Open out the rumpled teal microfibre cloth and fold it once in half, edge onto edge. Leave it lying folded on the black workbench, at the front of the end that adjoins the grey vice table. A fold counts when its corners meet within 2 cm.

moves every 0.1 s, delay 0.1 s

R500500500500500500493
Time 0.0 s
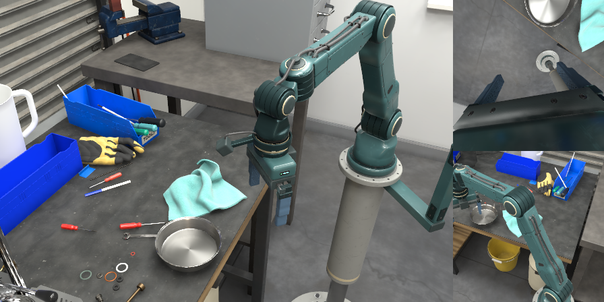C537 R519645406500600500465500594110

R499503506500496500500
R498509516500491500481
R497515528500484500500
R496520537500478500487
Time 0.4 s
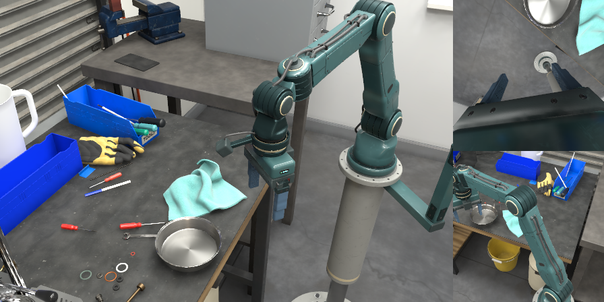C537 R518648410500600500457500590091

R495523543500475500500
R494523545500474500488
R494524545500474500500
R495524545500473500487
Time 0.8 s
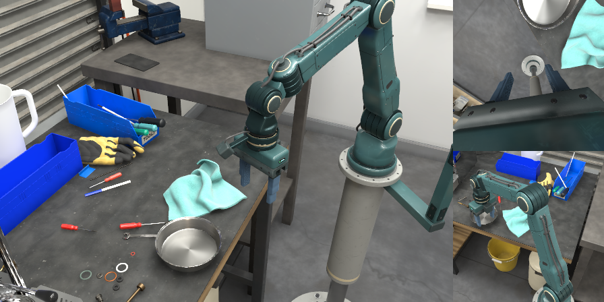C537 R516657428500600500428501570066

R495524546501473500500
R495524545501473501486
R495525545500473501500
R495525544500471500495
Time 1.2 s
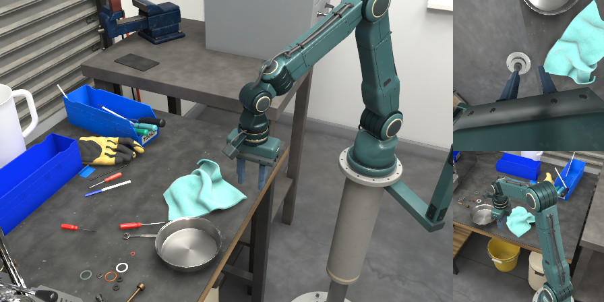C537 R514668447500600500407500537039

R495525539501475500500
R496525531501482500500
R498523521500490500500
R499519509
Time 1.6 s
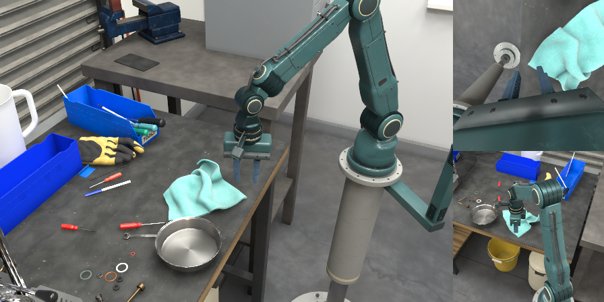C537 R512677461500600500400500509034

R500512502
R500506499
hold
hold
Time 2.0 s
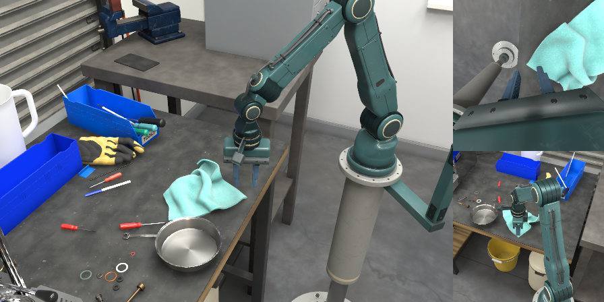C537 R512682463500600500400500506034

R500501500
R499507501
R499514501
R500519501
R500521501
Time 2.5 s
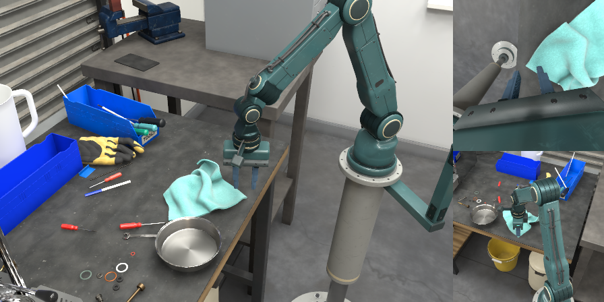C537 R512685463500600500400500506034

R500519501
R500516501
R499509500
hold
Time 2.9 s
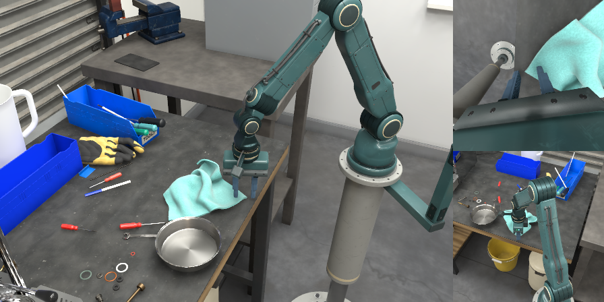C537 R512692463500600500400500506034

R500501500
R500501500500500500466
hold
hold
hold
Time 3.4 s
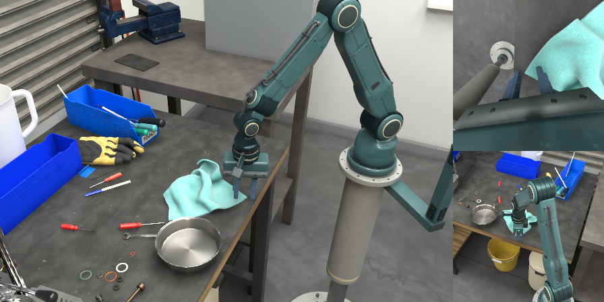C537 R511693463500600500400500506021

hold
hold
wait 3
R511498505501496500500
R521495510501493500500
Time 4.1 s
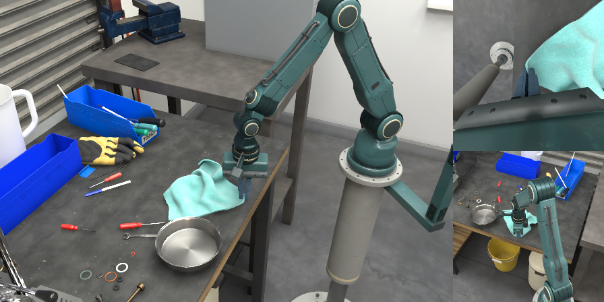C537 R511693463500600500400500505003

R529496518500490500500
R532498523500488499500
R530499528500486499500
R525499532500485500500
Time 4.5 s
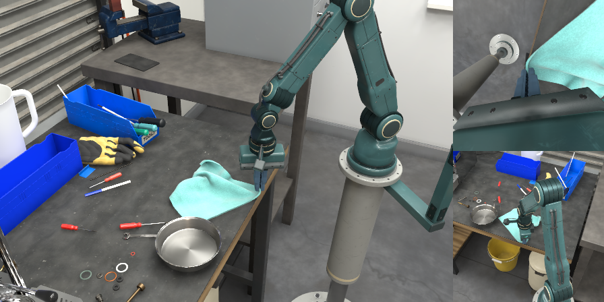C537 R523692471500600500400500490003

R522500537500484500500
R521500539500484500500
R521500540501484500500
R521500541501484500500
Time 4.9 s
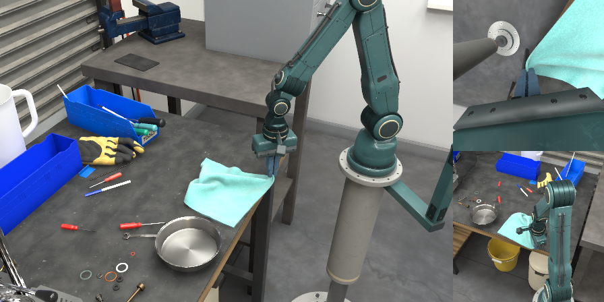C537 R532692486500600499405500468003

R521500541501485500500
R520500538500486500500
R517500532500488500500
R512500523501491499500
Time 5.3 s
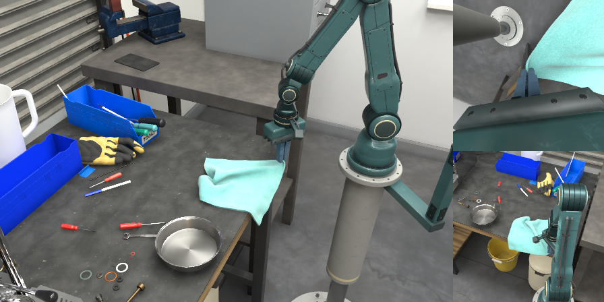C537 R541692503500600499414499450002

R506500513501494499500
hold
hold
hold
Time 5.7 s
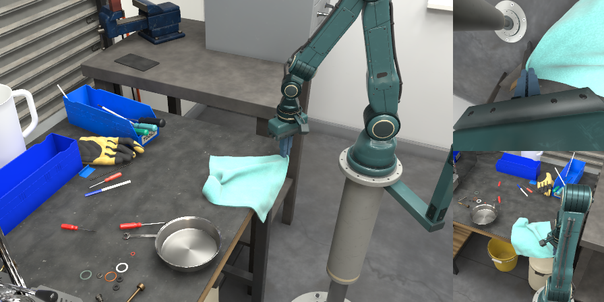C537 R543692508500600500417500444002

hold
hold
hold
hold
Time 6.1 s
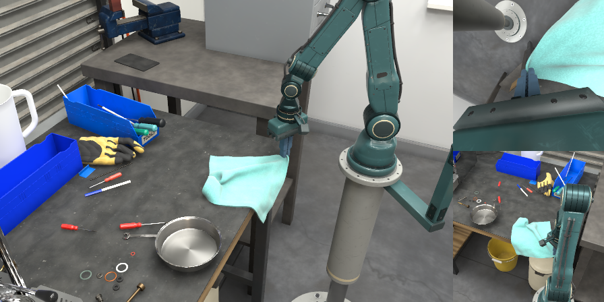C537 R543692507500600500417500444002

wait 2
R506499507503499496500
R512498514507498491500
R515497517509497488500
R516497517510497487500
R517497518510498486500
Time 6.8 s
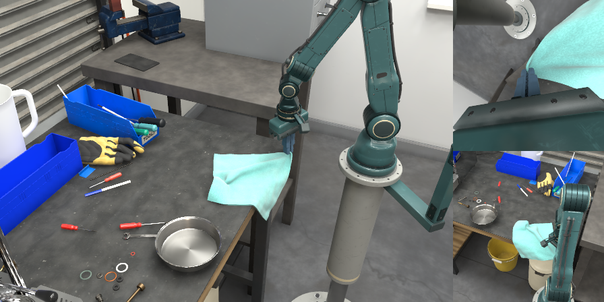C537 R547691512510599508419513442002

R516498518509498486500
R515497517509497487500
R514497515508498489500
R508498510506499493500
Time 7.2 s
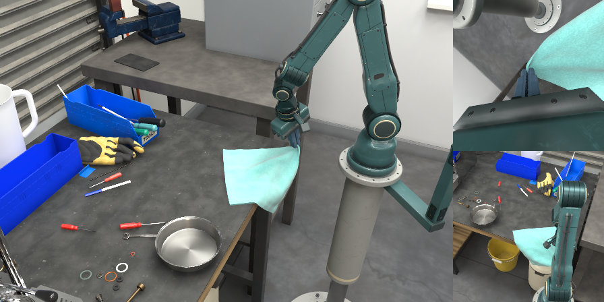C537 R553690519528594521426535443002

R503500504
hold
hold
hold
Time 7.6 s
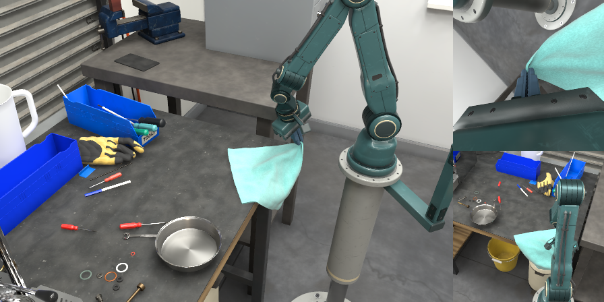C537 R556690522533591526429542444002

hold
hold
hold
R500500500500500500532
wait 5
R500496500
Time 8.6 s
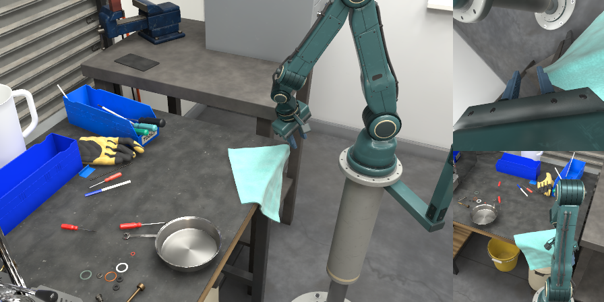C537 R556690522533591526429542444034

R500485500
R494477496499502501500
R480479485497507506500
R467485475496512510500
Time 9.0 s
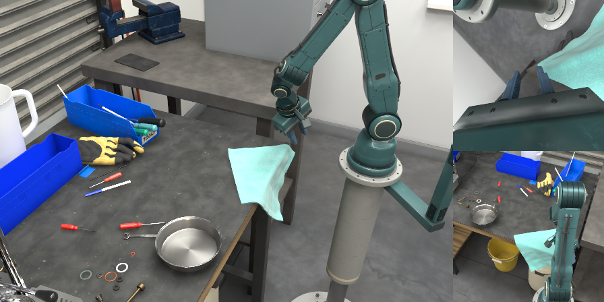C537 R555686522533591526428542444034

R458493469495515512500
R454498467494517513500
R454501467494517513500
R454501466494517514500
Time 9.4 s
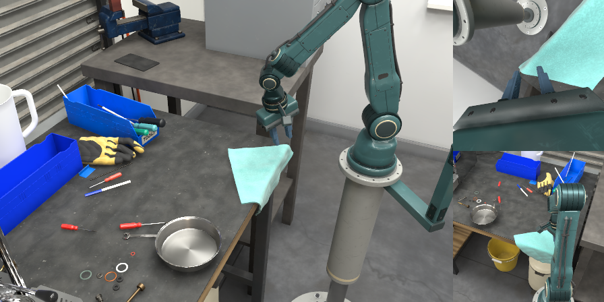C537 R539680509522597514413526459034

R454500466494517514500
R454501467494516513500
R456504470495512510500
R463506474497507506500
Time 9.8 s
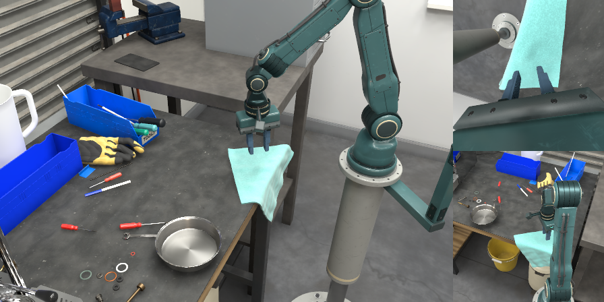C537 R520680495505600503402506479034

R474506481
R485505489
R493503496
hold
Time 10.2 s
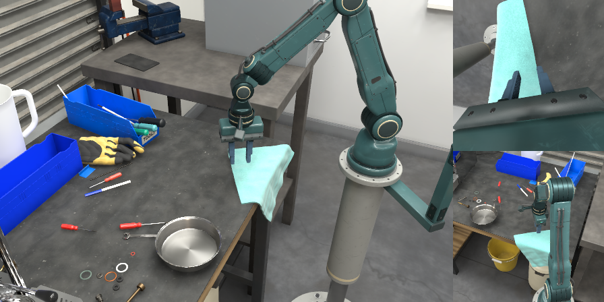C537 R509683487500600500401500486034

hold
R500500500
hold
hold
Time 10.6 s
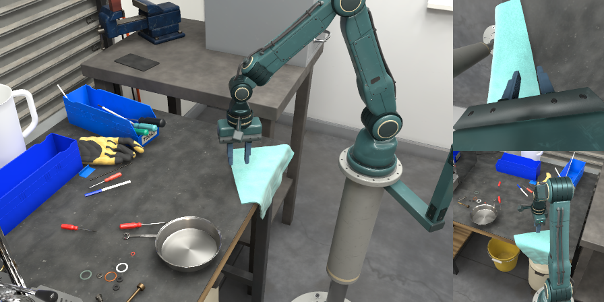C537 R508683487500600500401500485034

hold
hold
hold
hold
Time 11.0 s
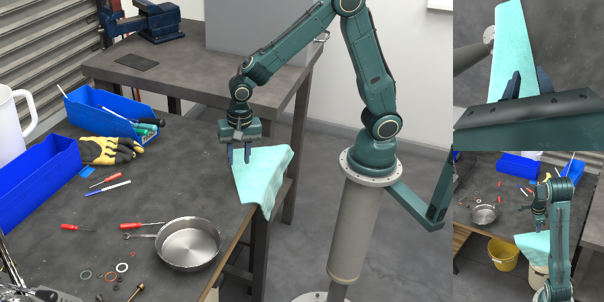C537 R508683487500600500401500485034

hold
hold
R498512500
R496523499
R497527499
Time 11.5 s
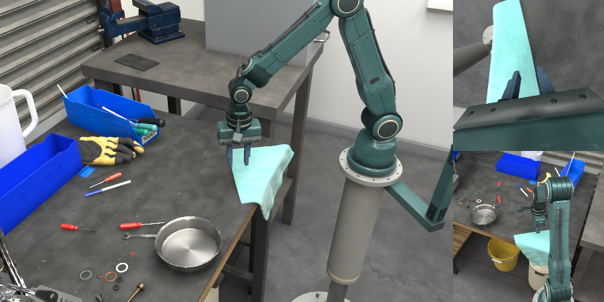C537 R508684487500600500401500485034

R499523500
R500514500
hold
R500501500
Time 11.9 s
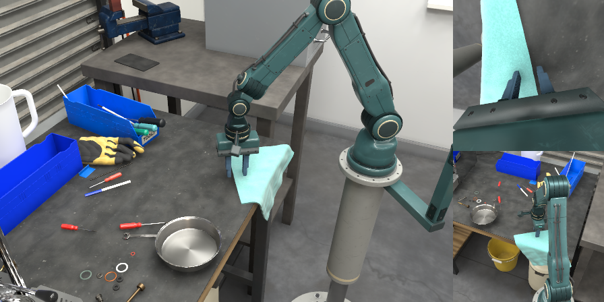C537 R507693487500600500401500485034

R500502500500500500466
hold
hold
hold
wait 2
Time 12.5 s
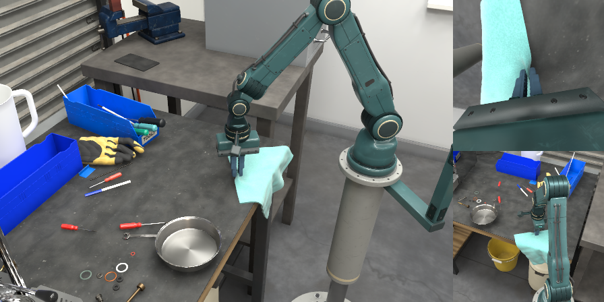C537 R507693487501600500401501485007

R497501501500501501500
R487498504500505501500
R475495508500509501500
R464495513500512500500
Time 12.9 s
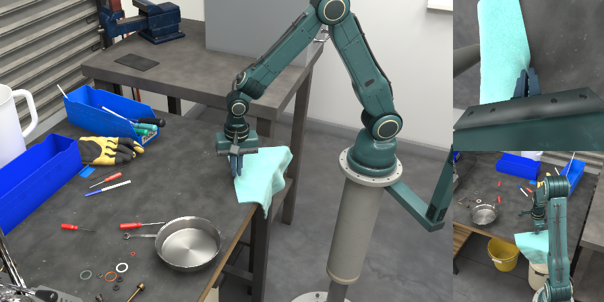C537 R505693487500600500401500488004

R459497518500514500500
R459499524500516501500
R463500529500518501500
R465500532500518501500
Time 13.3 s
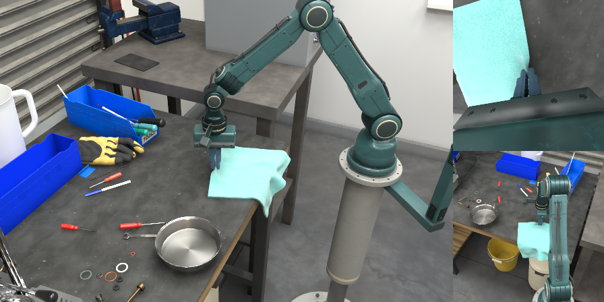C537 R490692494500600500400500507004

R467500532500517500500
R471500529500514500500
R478500523501511500500
R488500513501506501500
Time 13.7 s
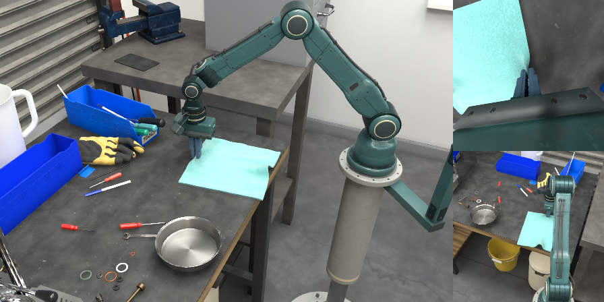C537 R476692507500600499405501530004

R495500505
hold
hold
hold
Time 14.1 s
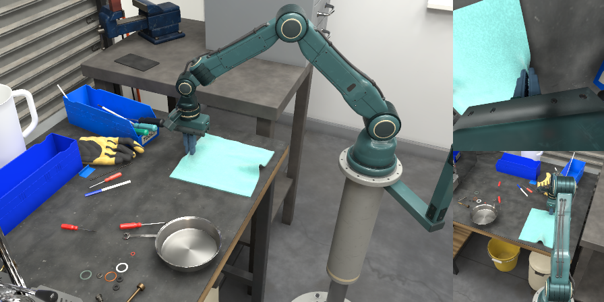C537 R473692510500600500406500535004

R500500499500500500530
hold
R500500500
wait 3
R501493499
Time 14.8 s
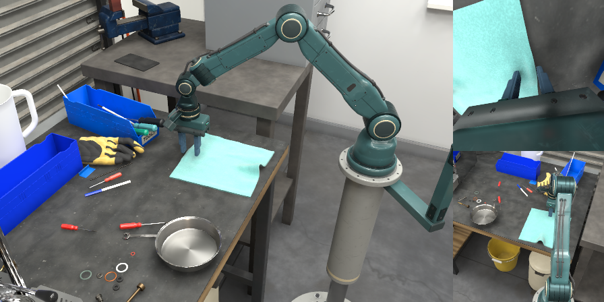C537 R473692510500600500406500535034

R501481499
R509475492500501500500
R524481480
R537490470500501500500
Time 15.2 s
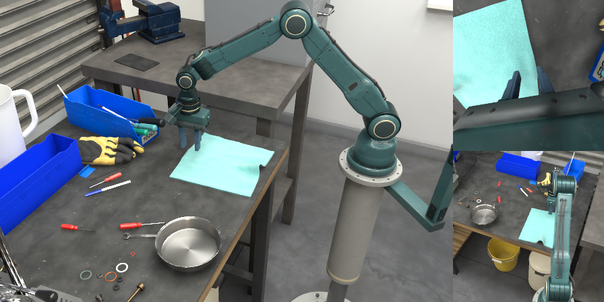C537 R473687510499600500406499535034

R542497466500502500500
R542500465
R542500464499501499500
R543501465499501499500
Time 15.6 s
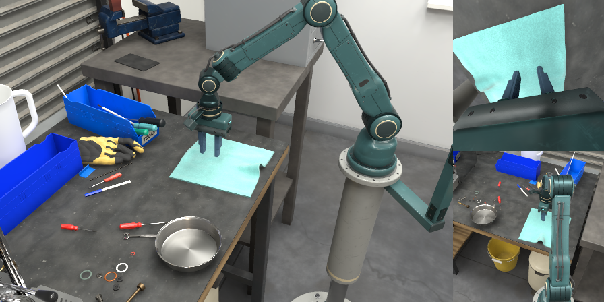C537 R490683496499600501407499538034

R541502467500502499500
R536508471
R527516477500501500500
R517522485
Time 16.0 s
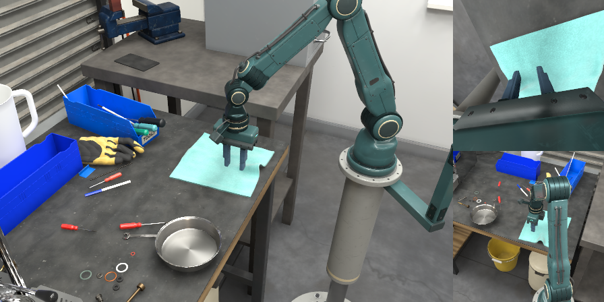C537 R507685483500600501408500540034

R510523491
R505517493
R499508492
R495502491
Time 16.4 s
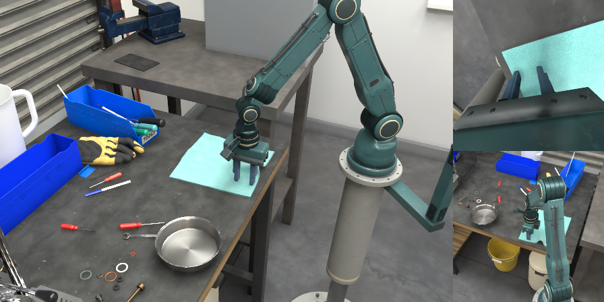C537 R512693478500600500408500540034

R493501490
R492501489
R493501489
R493495492
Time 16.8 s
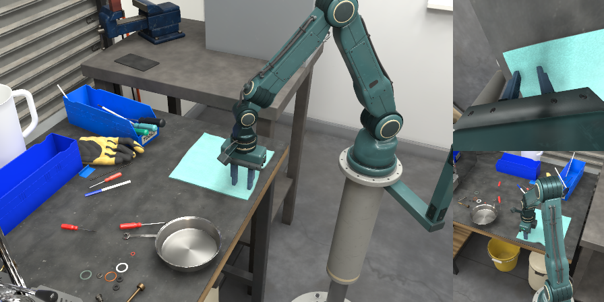C537 R511693475500600501408500540034

R494483496
R489475506
R479476519
R470484531
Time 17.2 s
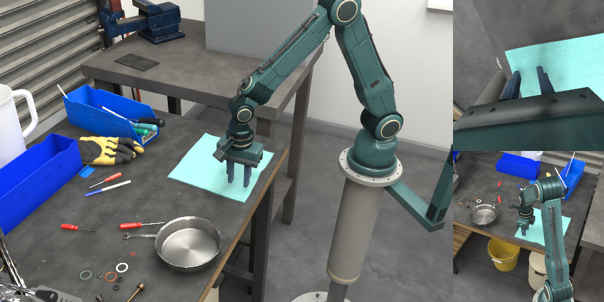C537 R508689472500600500408500540034

R466493538
R465498540500501500500
R465500540
R464499541
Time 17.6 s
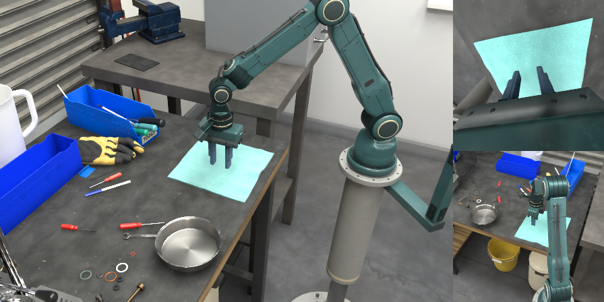C537 R494683487500600500408500540034

R464499541
R466499538500501500500
R471500532
R479500524
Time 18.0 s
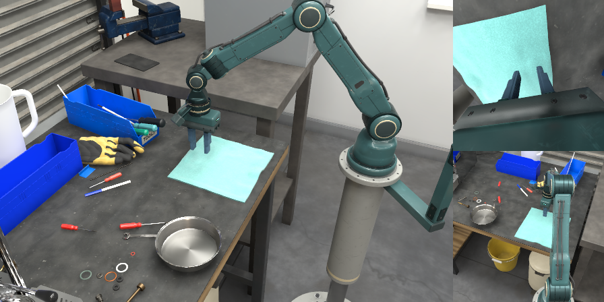C537 R479683503500600500409500541034

R488500514
R494500506
R498500502
hold
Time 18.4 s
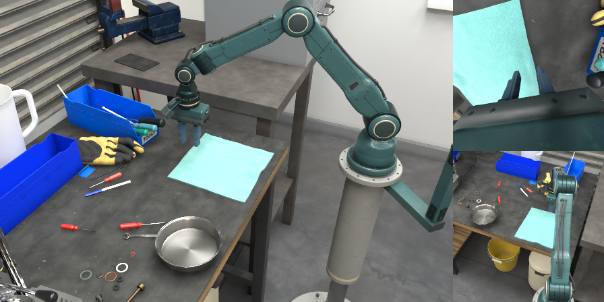C537 R473683510500600500409500541034

hold
R498512501500501500500
R497523503500502500500
R497528503500502500500
R499523501
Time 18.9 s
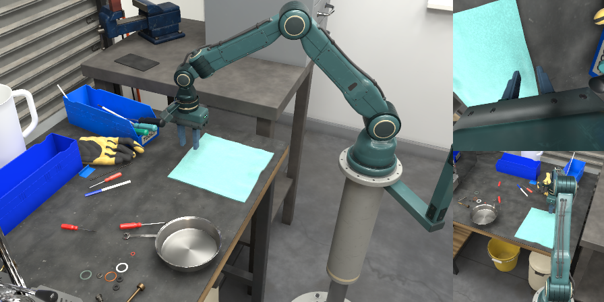C537 R472688511500600500410500543034

R500514500
R500505500
hold
R500502500500500500466
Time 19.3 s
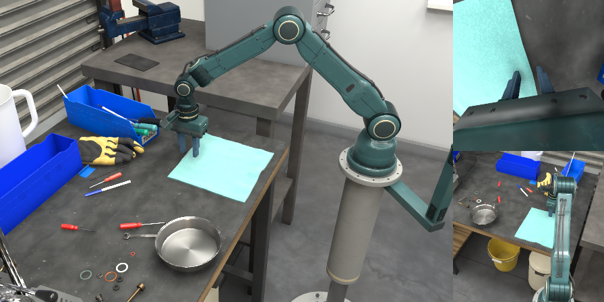C537 R472693511500600500410500543034

hold
hold
hold
hold
hold
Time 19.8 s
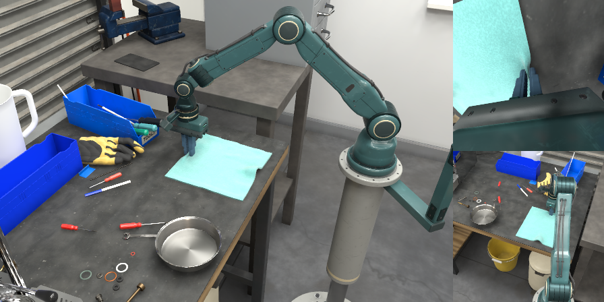C537 R472694511501600500410501543004

hold
hold
R502495499504500507500
R505490497507500513500
R510488494508500516500
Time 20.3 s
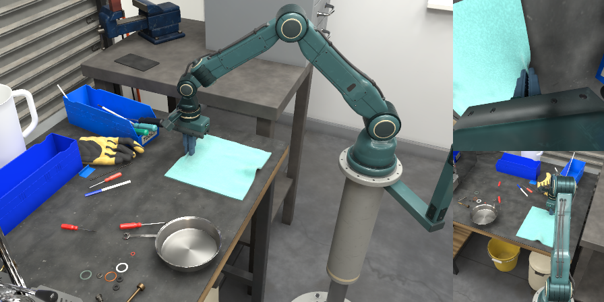C537 R472693511497600501410497543004

R515490492508500516500
R520493490508500517500
R524496488508500517500
R526497487508500517500
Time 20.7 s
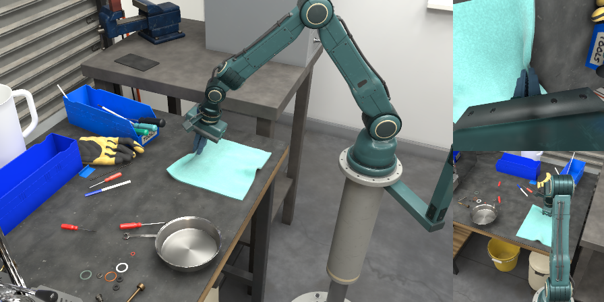C537 R479689507471595514415468541004

R527497486508500515500
R533498483505500510500
R539500480502500504500
R544501477
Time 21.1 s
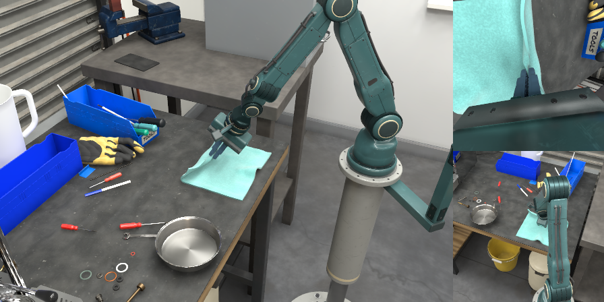C537 R492688501455587521422450538004

R545502476
R545503476
R541505479
R531505484
